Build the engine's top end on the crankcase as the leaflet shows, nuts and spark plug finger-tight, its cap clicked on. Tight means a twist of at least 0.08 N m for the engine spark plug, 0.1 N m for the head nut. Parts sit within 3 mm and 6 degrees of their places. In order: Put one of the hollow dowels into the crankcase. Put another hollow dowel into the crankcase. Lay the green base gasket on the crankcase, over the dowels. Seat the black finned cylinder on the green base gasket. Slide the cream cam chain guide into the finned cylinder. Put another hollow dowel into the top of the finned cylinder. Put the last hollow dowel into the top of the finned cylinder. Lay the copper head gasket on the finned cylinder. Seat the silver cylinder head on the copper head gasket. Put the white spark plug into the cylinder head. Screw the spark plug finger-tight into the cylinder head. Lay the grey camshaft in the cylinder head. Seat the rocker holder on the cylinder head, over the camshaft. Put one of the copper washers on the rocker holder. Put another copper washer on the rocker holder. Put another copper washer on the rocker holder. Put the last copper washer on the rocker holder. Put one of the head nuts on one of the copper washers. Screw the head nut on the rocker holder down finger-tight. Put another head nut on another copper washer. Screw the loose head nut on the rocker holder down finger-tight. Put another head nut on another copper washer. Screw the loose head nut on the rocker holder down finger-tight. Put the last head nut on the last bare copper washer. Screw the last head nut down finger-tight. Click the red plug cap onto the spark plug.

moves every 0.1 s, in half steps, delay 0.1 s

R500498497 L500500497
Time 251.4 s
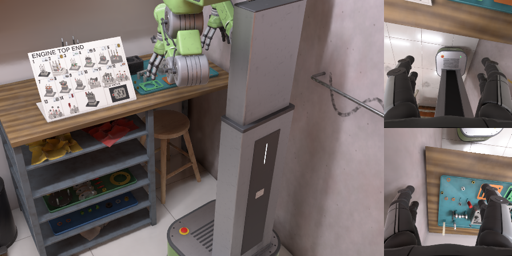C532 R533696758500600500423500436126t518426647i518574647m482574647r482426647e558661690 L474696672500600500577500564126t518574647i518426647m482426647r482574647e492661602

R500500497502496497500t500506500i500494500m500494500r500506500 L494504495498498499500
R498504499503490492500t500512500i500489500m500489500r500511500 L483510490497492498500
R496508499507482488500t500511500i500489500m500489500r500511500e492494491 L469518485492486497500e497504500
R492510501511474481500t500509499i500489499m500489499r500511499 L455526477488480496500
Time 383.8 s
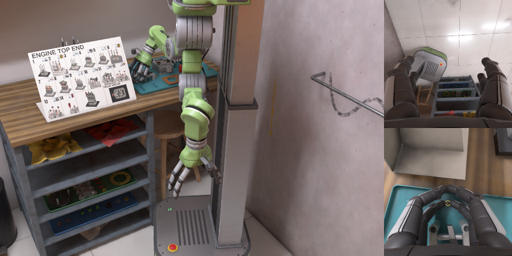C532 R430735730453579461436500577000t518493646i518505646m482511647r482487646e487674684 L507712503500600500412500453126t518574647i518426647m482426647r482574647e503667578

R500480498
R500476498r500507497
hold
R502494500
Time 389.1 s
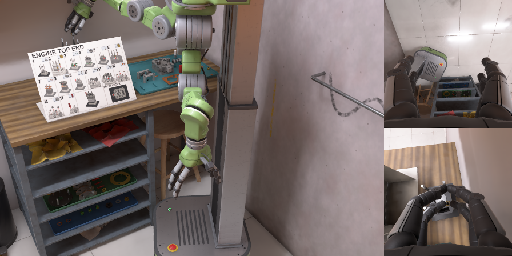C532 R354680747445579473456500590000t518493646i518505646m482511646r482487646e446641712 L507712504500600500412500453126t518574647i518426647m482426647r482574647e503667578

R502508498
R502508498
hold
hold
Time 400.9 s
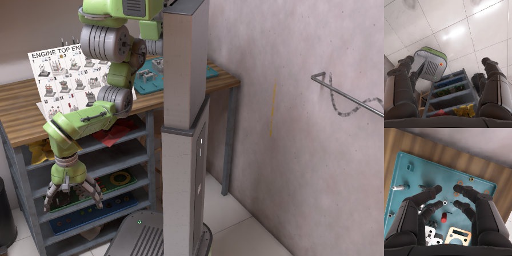C532 R508718782523594525575499434021t518481646i518518647m482519646r482481646e475651692 L419712480500600500401500487126t518574647i518426647m482426647r482574647e441667551

R591524489506540492500
R566528490505530494500
R541532491505518496500
R519534494503508497500
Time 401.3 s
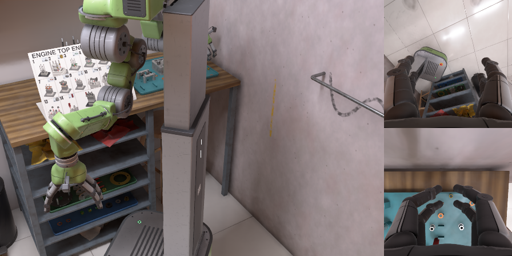C532 R527724780533592520553500415021t518481646i518518647m482519646r482481646e482652696 L419712480500600500401500487126t518574647i518426647m482426647r482574647e441667551

R504532499
R498524499
R498516499
R499506498
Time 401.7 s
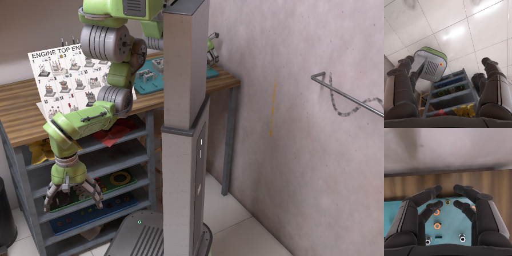C532 R530731780535592520550500413021t518481646i518518647m482519646r482481646e483654697 L419712480500600500401500487126t518574647i518426647m482426647r482574647e441667551

hold
R499498498
hold
hold
hold
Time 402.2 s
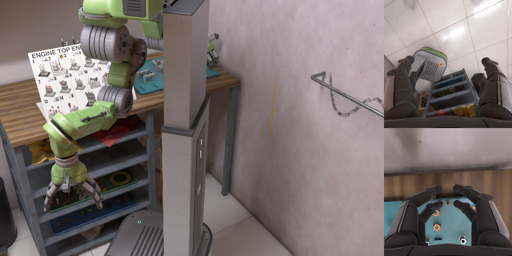C532 R530732780535591520550500413021t518481646i518518647m482519646r482481646e483655697 L419712480500600500401500487126t518574647i518426647m482426647r482574647e441667551

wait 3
R497504499500496500500
R496510499500494500500
R497516499
R499518498
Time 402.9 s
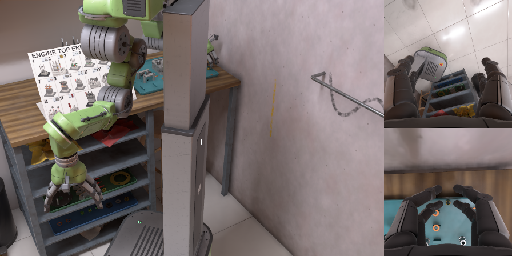C532 R530733780534591521552500415021t518481646i518518647m482519646r482481646e483656697 L419712480500600500401500487126t518574647i518426647m482426647r482574647e441667551

R499516498
R499510498
hold
R499502496500498500500
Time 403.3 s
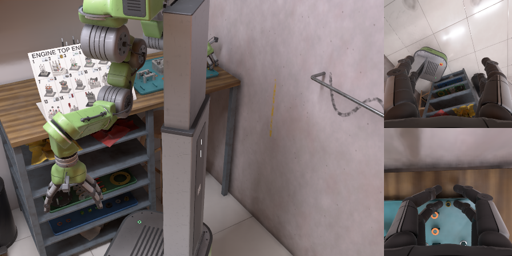C532 R530736780535591521552500415021t518481646i518518647m482519646r482481646e483656697 L419712480500600500401500487126t518574647i518426647m482426647r482574647e441667551

Rm500500501
Rr500501501
Rt500502501i500497500m500498501r500502501
Rt500504500i500495500m500495500r500504500
Rt500504500r500505500
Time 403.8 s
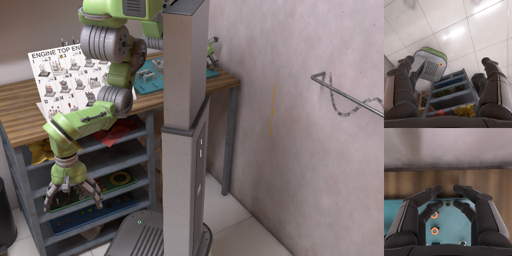C532 R530736780534591521553500415019t518482647i518517647m482518647r482482647e483657697 L419712479500600500401500487126t518574647i518426647m482426647r482574647e441667551

Rt500505500i500495500m500494500r500506500
Rt500504500i500495500m500495500r500505500
Rt500504500i500495500m500495500r500505500
Rt500505500i500495500m500498500r500502500
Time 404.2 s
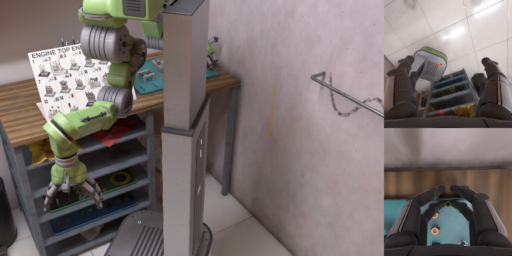C532 R530736780534591522553500415008t518488646i518511647m482513647r482487647e483657697 L419712479500600500401500487126t518574647i518426647m482426647r482574647e441667551

Rt500505500i500495500m500500499r500501500
Rt500505500i500495500m500500499
Rt500501500i500499499m500498499r500503499
Rt500503498i500495497m500492497r500507497
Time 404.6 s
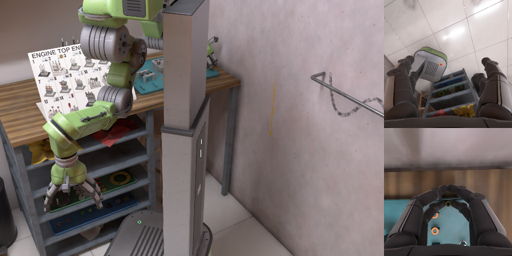C532 R530736780534591522553500415000t518493647i518507647m482513647r482487647e483657697 L419712479500600500401500487126t518574647i518426647m482426647r482574647e441667551

Ri500494497m500491497r500508497
R499502496t500504498i500493497m500491497r500508497
Ri500494498
hold
R499494498
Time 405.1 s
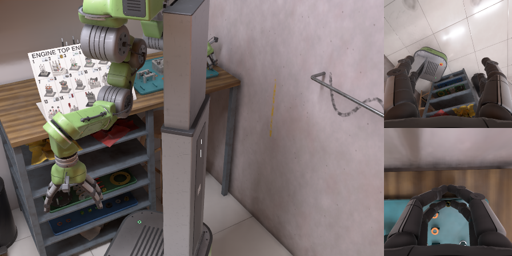C532 R530736780534591522553500415000t518493646i518506646m482512646r482488646e483657697 L419712480500600500401500487126t518574647i518426647m482426647r482574647e441667551

R499486498e498504494
R499478498e498508492
R499476498e498506492
R499482498e499502496
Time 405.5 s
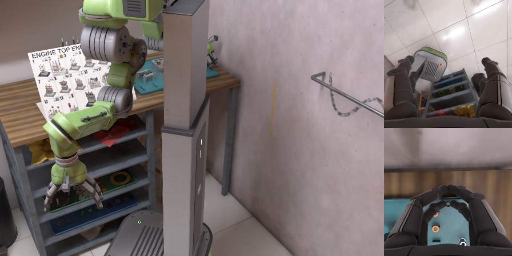C532 R530733780534591521553500415000t518493646i518506646m482512646r482488646e483658696 L419712480500600500401500487126t518574647i518426647m482426647r482574647e441667551

hold
hold
hold
hold
R486492502498496501500
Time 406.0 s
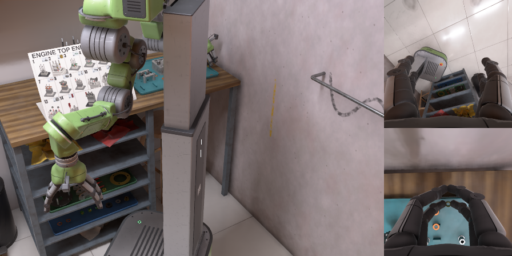C532 R530732780534591521553500415000t518493646i518506646m482512646r482488646e483658695 L419711480500600500401500487126t518574647i518426647m482426647r482574647e441667551

R471488509496490499500
R454482514493484498500
R440478516491478499500
R420470518489470499500
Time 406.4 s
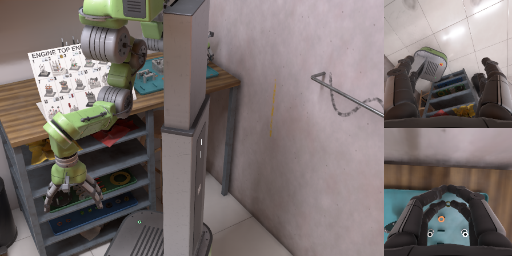C532 R522729782533592521560496420000t518493646i518506646m482512646r482488646e480657697 L419712480500600500401500487126t518574647i518426647m482426647r482574647e441667551

R403466519488462502500
R393462518486458502500
R387462514484456503500
R383462507485452505500
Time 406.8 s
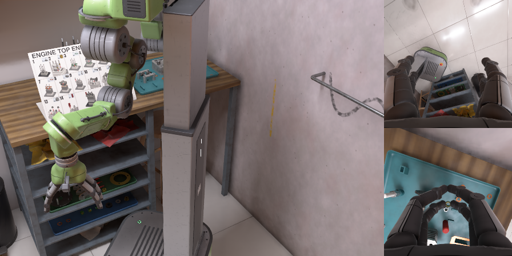C532 R502723787527594521580490440000t518493646i518506646m482512646r482488646e473654698 L419712480500600500401500487126t518574647i518426647m482426647r482574647e441667551

R381464501485450507500
R381466495488448508500
R384464490488448510500
R384464483491446511500
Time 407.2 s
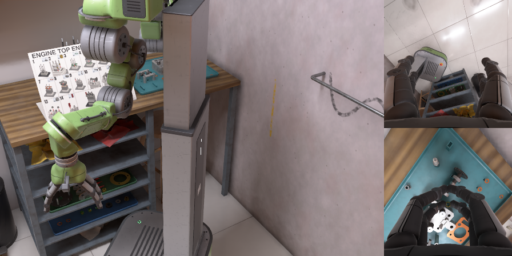C532 R476715787516597520596489474000t518493646i518506646m482512646r482488646e465650698 L419712480500600500401500487126t518574647i518426647m482426647r482574647e441667551

R385462479493444513500
R385462475493444513500
R388462470496444514500
R389460465498442513500
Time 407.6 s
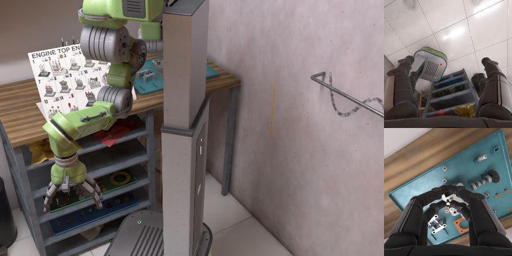C532 R451708783501598519599496515000t518493646i518506646m482512646r482488646e459647694 L419712480500600500401500487126t518574647i518426647m482426647r482574647e441667551

R390460463498440513500
R393458460500440515500
R394456455502440514500
R397454450504440513500
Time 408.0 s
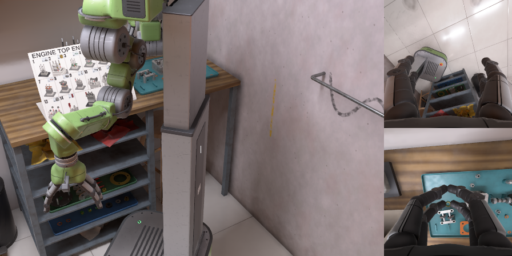C532 R428699775485598516583504555000t518493646i518506646m482512646r482488646e453645690 L419712480500600500401500487126t518574647i518426647m482426647r482574647e441667551

R399454445506440513500
R403454442508442512500
R403454438507442510500
R405454435507444510500
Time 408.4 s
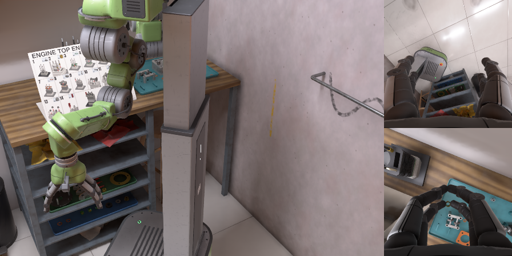C532 R406690763471595512553505585000t518493646i518506646m482512646r482488646e449643684 L419712480500600500401500487126t518574647i518426647m482426647r482574647e441667551

R407456435508446512500
R414460437507452510500
R423468440507458508500
R432476450506472506500
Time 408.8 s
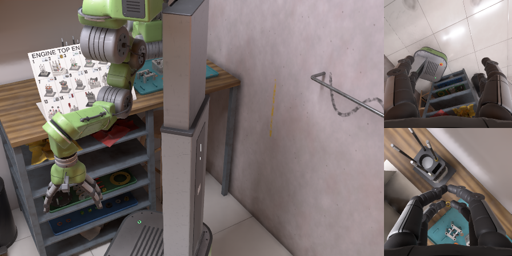C532 R386681750462592506518501598000t518493646i518506646m482512646r482488646e444641680 L419712480500600500401500487126t518574647i518426647m482426647r482574647e441667551

R441486459503484503500
R448494468
R452498473
R456498478
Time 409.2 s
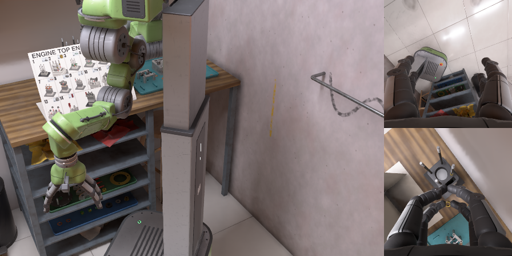C532 R374679742460592503507500600000t518493646i518506646m482512646r482488646e440641677 L419712479500600500401500487126t518574647i518426647m482426647r482574647e441667551

R460498479
R467498481
R476496484
R489498491
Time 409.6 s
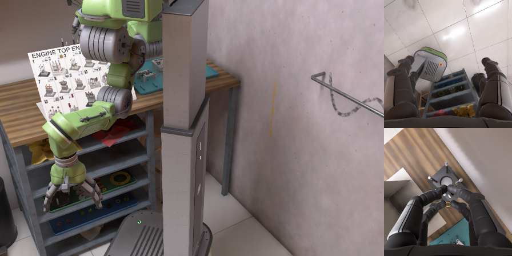C532 R365679738460592503507500600000t518493646i518506646m482512646r482488646e436640676 L419712479500600500401500487126t518574647i518426647m482426647r482574647e441667551

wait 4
R501498498
hold
hold
hold
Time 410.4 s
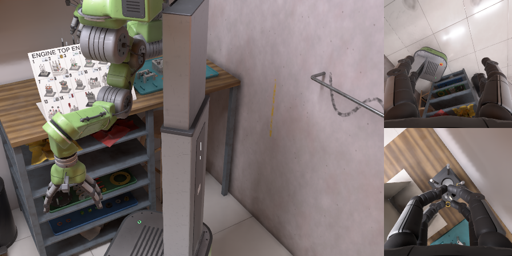C532 R364679737460592503507500600000t518493646i518506646m482512646r482488646e435640676 L419712479500600500401500487126t518574647i518426647m482426647r482574647e441667551

hold
R495498497
R488498495
R486500496
R488502495
R494502495501500502500
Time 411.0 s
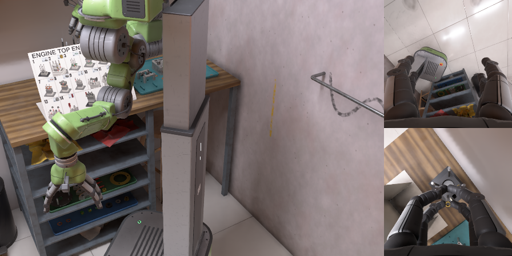C532 R362679737460592503507500600000t518493646i518506646m482512646r482488646e434640676 L419712479500600500401500487126t518574647i518426647m482426647r482574647e441667551

R499504498
R502506499
R502506499
R501508497
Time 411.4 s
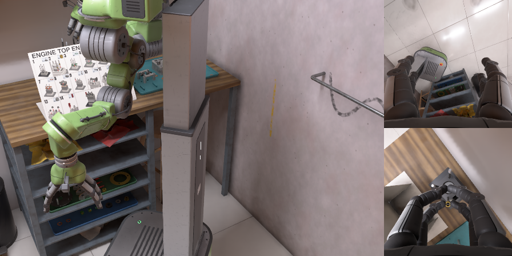C532 R361680737459591503507500600000t518493646i518506646m482512646r482488646e434641676 L419712479500600500401500487126t518574647i518426647m482426647r482574647e441667551

R501508497
R501508497
R502508499
hold
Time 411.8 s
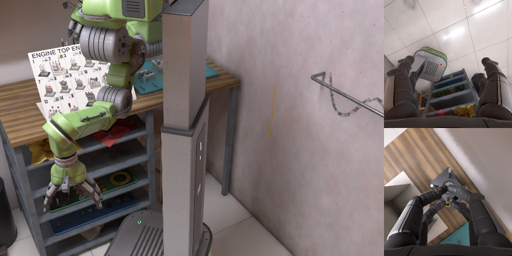C532 R361683736459591503507500600000t518493646i518506646m482512646r482488646e434642676 L419712479500600500401500487126t518574647i518426647m482426647r482574647e441667551

hold
hold
R501498498
hold
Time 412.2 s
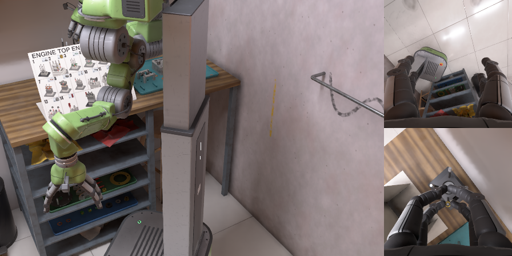C532 R361683737459591503507500600000t518493646i518506646m482511646r482488646e434642676 L419712479500600500401500487126t518574647i518426647m482426647r482574647e441667551

hold
hold
R502510499
R502524499
R504540499
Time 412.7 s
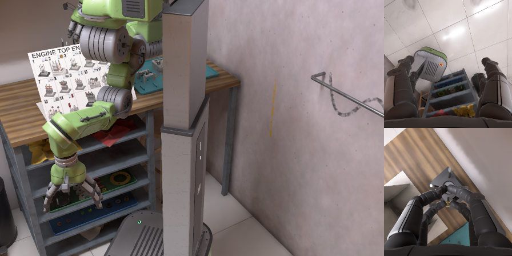C532 R361684737459591503507500600000t518493646i518506646m482511646r482488646e434643676 L419712479500600500401500487126t518574647i518426647m482426647r482574647e441667551

R503550497
R501558497
R499558498
R502550499
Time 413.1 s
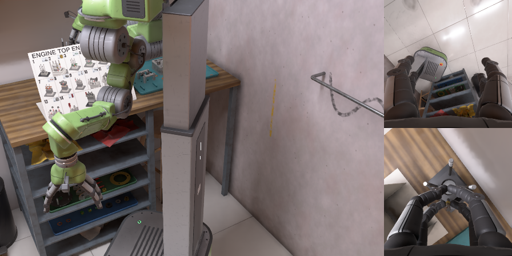C532 R361694736459591503507500600000t518493646i518506646m482511646r482488646e434647675 L419712479500600500401500487126t518574647i518426647m482426647r482574647e441667551

R502538499
R502524499
R503516497
R501510497
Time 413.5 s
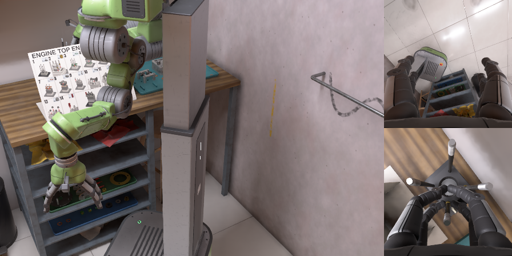C532 R361704737460591503507500600000t518493646i518506646m482511646r482488646e435651675 L419712479500600500401500487126t518574647i518426647m482426647r482574647e441667551

R502508499
R502504499
hold
hold
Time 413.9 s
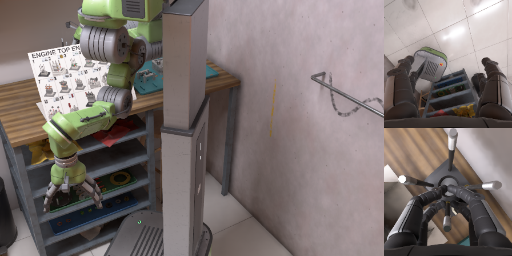C532 R361706737459591503507500600000t518493646i518506646m482511646r482488646e435652675 L419712479500600500401500487126t518574647i518426647m482426647r482574647e441667551

hold
hold
Rt500503499
Rt500500499i500499498m500495498r500505498
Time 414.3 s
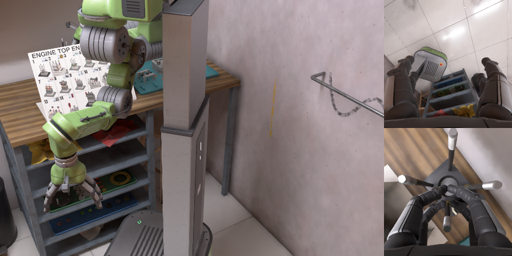C532 R361706737459591503507500600000t518493646i518506646m482511646r482488646e435652675 L419712479500600500401500487126t518574647i518426647m482426647r482574647e441667551

Rt500494500i500506500m500501500r500499500
Rt500491500i500511500m500505500r500496500
Rt500491501i500510501m500505500r500495500
Ri500507501m500505500
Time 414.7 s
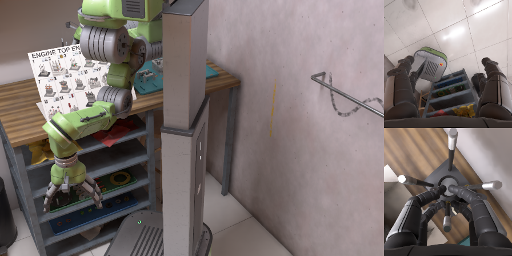C532 R361706737459591503507500600006t518488646i518510646m482513646r482486647e435652675 L419712479500600500401500487126t518574647i518426647m482426647r482574647e441667551

Rm500502500r500498500
hold
hold
R504492499i500502500
R506482498
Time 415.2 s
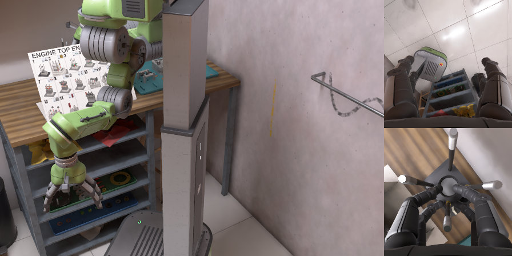C532 R361706736459591503507500600017t518483647i518516646m482517646r482483646e435652675 L419712479500600500401500487126t518574647i518426647m482426647r482574647e441667551

R510472497i500501500
R511464496e504492499
R516450497e504494501
R520438498e505496503 Le500500500
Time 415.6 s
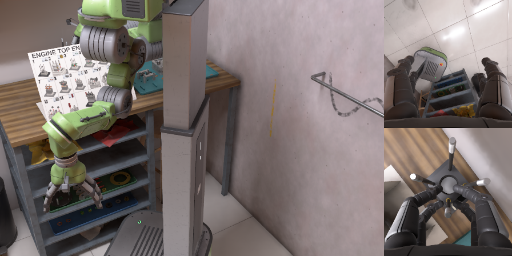C532 R362701736459591503507500600019t518483647i518517646m482517646r482483646e436651674 L419712479500600500401500487126t518574647i518426647m482426647r482574647e441667551

R520436498e503494503 Le500496500
R518442497e502492506 Le500494500
R514454498e500492506
R510468499e500496506 Le500498500
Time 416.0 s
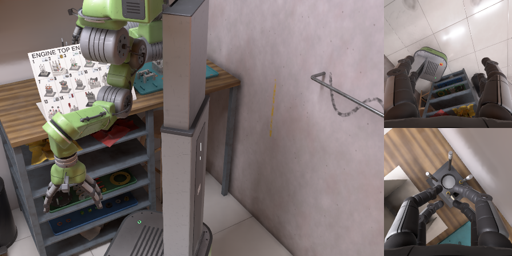C532 R366688736459591504507499600019t518483647i518517646m482517646r482483646e437650674 L419712479500600500401500486126t518574647i518426647m482426647r482574647e441667551

R506482498
hold
hold
hold
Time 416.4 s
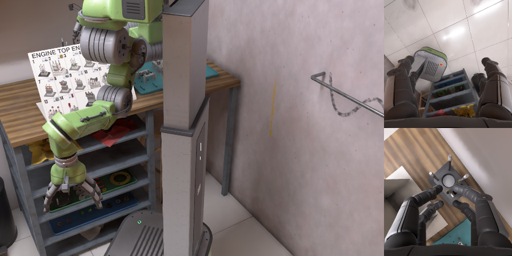C532 R367684736459591503507500600019t518483647i518517646m482517646r482483646e437649675 L419712479500600500401500487126t518574647i518426647m482426647r482574647e441667551

R508498500504492499500t500494500i500505500m500506500r500494500
R516496499508484498500t500489500i500511500m500511500r500489500
R525492501511474496500t500484500i500516500m500516500r500484500
R532490503516464497500t500483500i500518500m500518500r500482500
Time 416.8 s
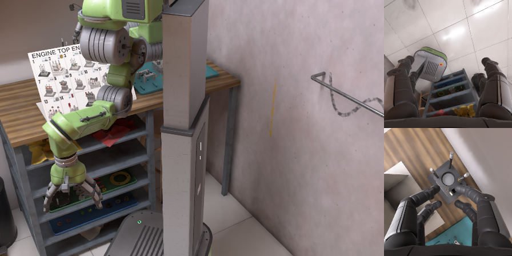C532 R369684736460592504499496600032t518475647i518524646m482524646r482476647e437649675 L419712479500600500401500487126t518574647i518426647m482426647r482574647e441667551

R545494505521452494500t500482500i500519500m500519500r500481500
R557498510524444490500t500482500i500519500m500520500r500481500
R572506517526438488500t500483500i500519500m500519500r500482500
R587516525527436485500i500513500r500487500
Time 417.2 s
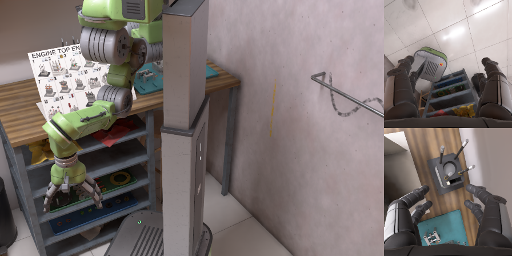C532 R380683738463593504463481591077t518453647i518546647m482546647r482454647e441651674 L419712479500600500401500486126t518574647i518426647m482426647r482574647e441667551

R599528530524438484500
R607538534522442483500
R610544531517446480500
R611546527515450481500
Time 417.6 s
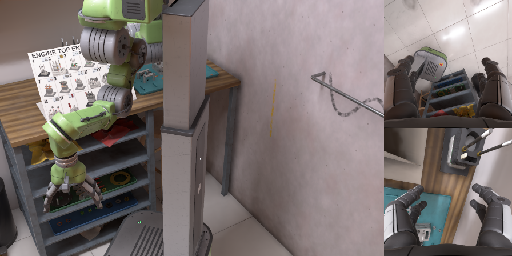C532 R401690745472596506426474562094t518445647i518555647m482555647r482445647e447656675 L419712479500600500401500487126t518574647i518426647m482426647r482574647e441667551

R611548522511454480500
R612548516509458481500
R614546509505458482500
R614546505503458482500
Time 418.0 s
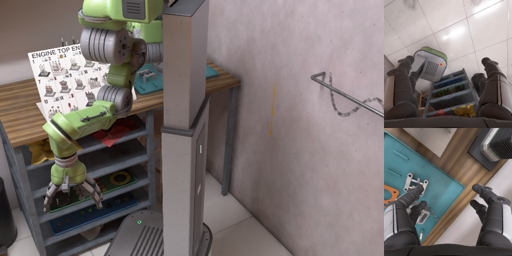C532 R425700749482598506407481532095t518445647i518555647m482556647r482445647e453662675 L419712480500600500401500487126t518574647i518426647m482426647r482574647e441667551

R615544498501458483500
R615544492499456484500
R614542484498454486500
R612540478496454487500
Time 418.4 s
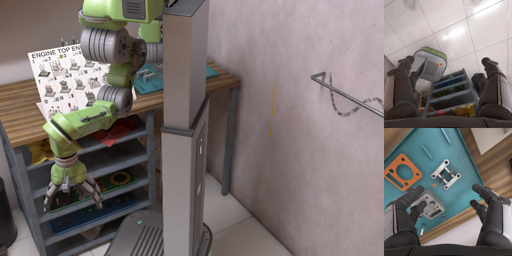C532 R446709749491600502400491504095t518445647i518555647m482556647r482445647e459667674 L419712480500600500401500487126t518574647i518426647m482426647r482574647e441667551

R610538470494452487500
R607536467494452487500
R598534466493454490500
R580532467491458492500
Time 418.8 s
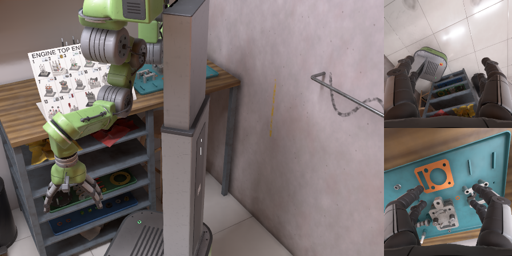C532 R473718743500600496406499466095t518445647i518555647m482556647r482445647e465673671 L419712479500600500401500487126t518574647i518426647m482426647r482574647e441667551

R557534474494468495500
R533538484497480497500
R515538493499490496500
R503534497
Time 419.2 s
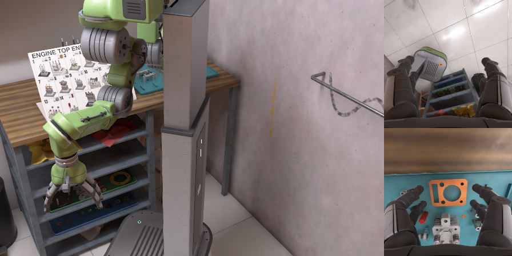C532 R484726738504600493415499447095t518445647i518555647m482556647r482445647e468679669 L419712479500600500401500487126t518574647i518426647m482426647r482574647e441667551

R499524498
R499514498
R500506500
hold
